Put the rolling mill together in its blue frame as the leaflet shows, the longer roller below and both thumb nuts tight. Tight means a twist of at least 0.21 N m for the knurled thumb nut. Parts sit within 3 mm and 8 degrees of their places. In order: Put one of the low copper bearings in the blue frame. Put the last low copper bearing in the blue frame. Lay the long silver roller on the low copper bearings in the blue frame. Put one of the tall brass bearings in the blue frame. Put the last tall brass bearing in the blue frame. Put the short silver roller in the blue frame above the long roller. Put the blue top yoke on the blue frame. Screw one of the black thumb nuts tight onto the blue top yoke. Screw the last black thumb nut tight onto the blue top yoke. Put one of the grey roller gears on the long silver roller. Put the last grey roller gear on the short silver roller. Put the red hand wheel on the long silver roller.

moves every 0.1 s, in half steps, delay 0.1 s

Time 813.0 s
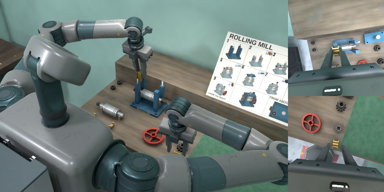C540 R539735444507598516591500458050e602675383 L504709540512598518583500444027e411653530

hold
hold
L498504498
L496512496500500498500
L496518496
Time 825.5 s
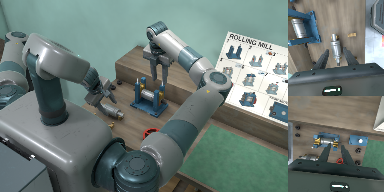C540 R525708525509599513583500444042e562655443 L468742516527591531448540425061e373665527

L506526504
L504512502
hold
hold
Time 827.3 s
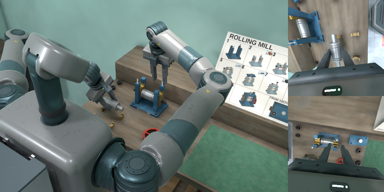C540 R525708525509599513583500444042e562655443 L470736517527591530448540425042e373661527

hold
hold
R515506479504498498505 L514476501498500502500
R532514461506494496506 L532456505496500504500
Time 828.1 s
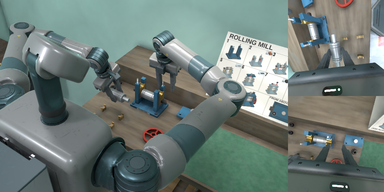C540 R533712517511598519585501448051e572658434 L477726520524594526446535423042e380654528

R593556438514486493500 L583402522488500509500e596444504
R596562452514486493500 L585406524488500507500e596448500
R597568468512488493500 L591412526486500509500e606456497
R595568482510490494504 L597424528484500509500e620462491
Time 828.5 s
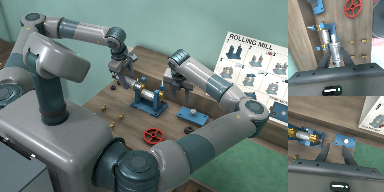C540 R550722507513595529590501456051e587664418 L492710525517597516444523420042e394644529

R578558493508492494500 L605450531483500511500
R558546499 L607478533483498511500
R532526501504496496497 L585514526488500509500
L555540516492500506500
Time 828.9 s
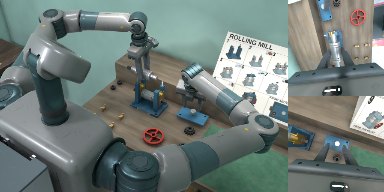C540 R563731506514593534592501460054e592671407 L510703531510599506443510418042e414639528

R502502498 L526552507
R498496496500500500500 L508548500
L500530498
R498498498
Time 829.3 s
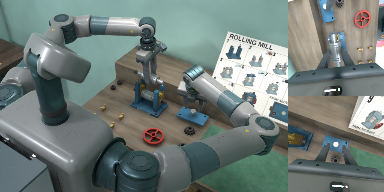C540 R564732506514593534592500461052e593672406 L515712533508600503443507418042e423644527

hold
hold
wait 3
R496498498
R494498498 L494492496
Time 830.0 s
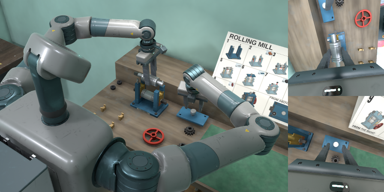C540 R564732506514593534592500461052e593672406 L515713532508600503443507418042e423646527

hold
hold
L498492498
R498498498
hold
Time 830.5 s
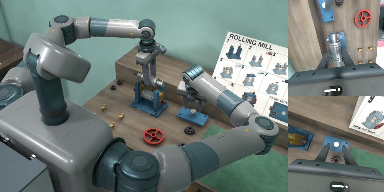C540 R563732506514593534592500461052e593672407 L515713532508600503443507418042e423646527

L498494496
L494506498506498506500
L492518500509498514500
L492526500511498519500
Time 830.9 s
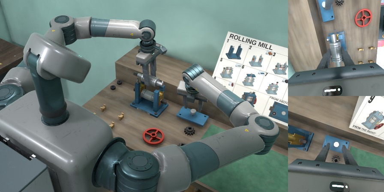C540 R563732506514593534592500461052e593672407 L515714532508600504443507418042e423646527

L494524500511500517500
L496522496508500510500
L500518494
L502518492
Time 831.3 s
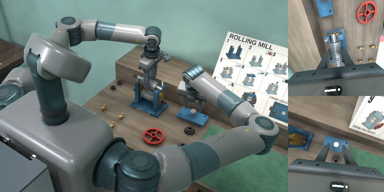C540 R564732506514593534592500461052e593672407 L514720533498599510443507418042e429646526

L504516490500500498500
L502518492494500492500
L496516496491500486500
L494514500489500483500
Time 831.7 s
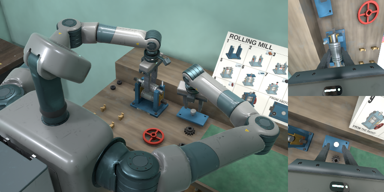C540 R563732506514593534592500461052e593671407 L515724532500600509443507418042e429649526

L492508502491500486500
L494504500
L496502496496500496500
hold
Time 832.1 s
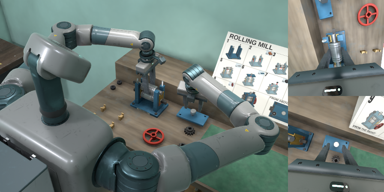C540 R564732506514593534592500461052e593672407 L514726532507600503444507418042e423653528

L498496496500500500500
hold
hold
L496500496500500500515
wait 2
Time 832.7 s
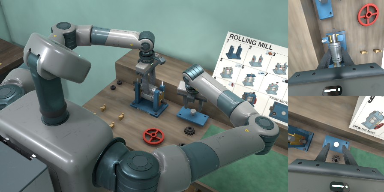C540 R564732506514593534592500461052e593672407 L514727532508600503444507418047e423653528

hold
R500502500 L498500500
R502514502 L498484498
R502528504 L496462498
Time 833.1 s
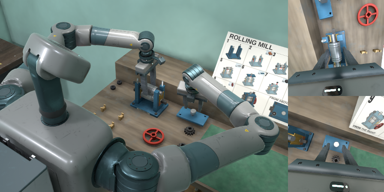C540 R563732506514593534592500461052e593672407 L514727532508600503444507418057e423653528

R504540508 L496436496
R503546512 L496420496
R501542512 L498426496e510462494
R502532510 L498442496
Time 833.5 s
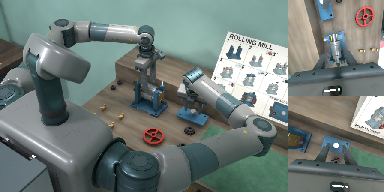C540 R564737507514593534592500461052e592675408 L514720532508600503444507418057e422649528

R500518506502500498500 L498468496
L498484496
hold
hold
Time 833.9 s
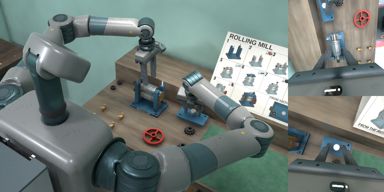C540 R565742509514593534592500461052e591677408 L514711532508600503444507418057e422644527

hold
R498498498500500500460
R498498498500500500460
R498498498500500500460
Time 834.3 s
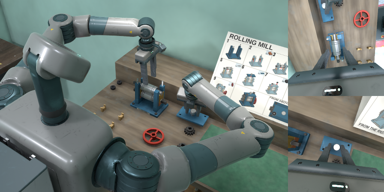C540 R565743509515593534592500461028e591677408 L514711532508600503444507418057e422644527

hold
R498494498
R498472498
R496448500
R498428500
R496426498
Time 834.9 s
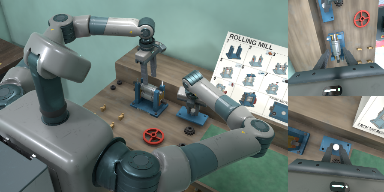C540 R565742509514593534592500461027e591676408 L514711532508600503444507418057e422644527

R498440496
hold
hold
hold
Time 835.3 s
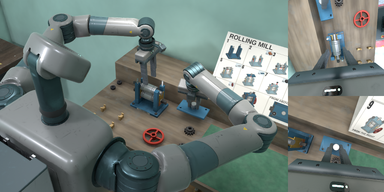C540 R565731509514593534592500461027e592671409 L514711532508600503444507418057e422644527

hold
hold
R484472495 L485490511500490500503
R470450495 L473480531498480500497
R450418496 L454464552498468502500
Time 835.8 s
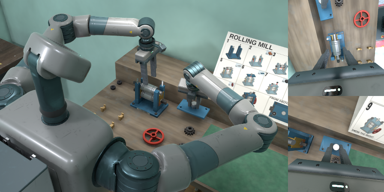C540 R565731509514593534592500461027e592671409 L514711532508600503445507417060e422644527

R438400495 L439456565496462502500
R430388497502502500500 L433452571496456502500
R426388499e474438547 L431456573496454504500
R418394508 L429468575498454504500
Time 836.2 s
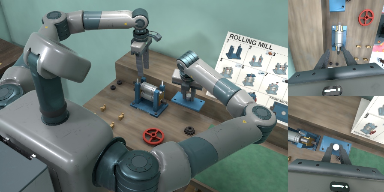C540 R556717509515593534592500460027e590664413 L505705542506600502462505408054e415641528

R409402520502502498500 L429480575498454504503e474492501
R402420538 L429500577498454504500e478502503
R398438554502502498500 L429518577498452504495
R397462566500502500500 L429540577498452504500
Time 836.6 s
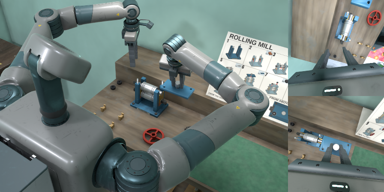C540 R544703511515593534591500459027e583653423 L495701553504600502485502401057e408639528

R397478574 L429556577498452504500
R397490578502502500500 L429564575498454504500
R401498576 L431564569500456504500
R421508559 L444552556500464504500
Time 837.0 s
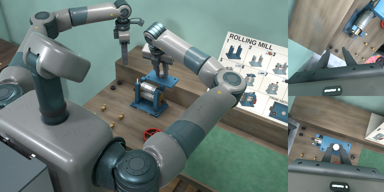C540 R525698524516593533591500458027e569650437 L482709569501600500515500401052e403644529

R446516536502502500500 L458538540502472502500
R475512515 L475522523
L490508508502492500500
hold
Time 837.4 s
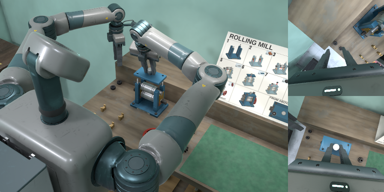C540 R514700532516593533590500457027e558651445 L475716577500600500532500405052e401648530

hold
hold
R498494496
hold
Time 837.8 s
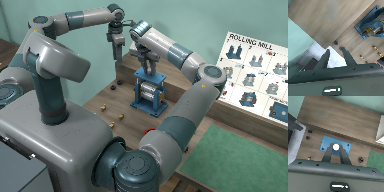C540 R514701533516593534590500457027e558651446 L474717578500600500534500406052e401648530

L502498494
R500494494
L502496494
hold
hold
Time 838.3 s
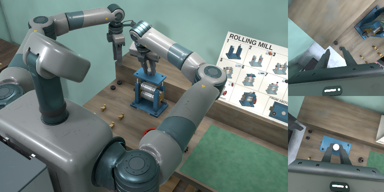C540 R514701533516593534590500457027e558651446 L474717577500600500534500406052e401648530

hold
R500504496
R500516498502500498500
R500520498
R500518498
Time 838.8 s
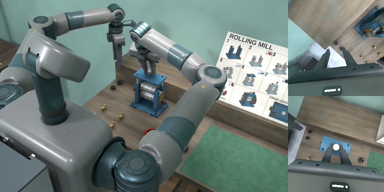C540 R514703533516593534590500457027e558652446 L474717577500600500534500406052e401648530

R500518496
R500524494
R500532494
R500534496 L500500496
